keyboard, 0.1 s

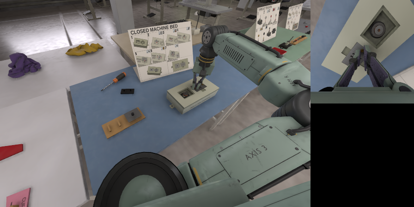R 222 413 466, -1 100 0, -94 -1 33, 8. Base. Head -13 51. Camera 491, 0 77 63, 100 0 0

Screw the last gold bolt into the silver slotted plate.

> d1 s1 e12 x8
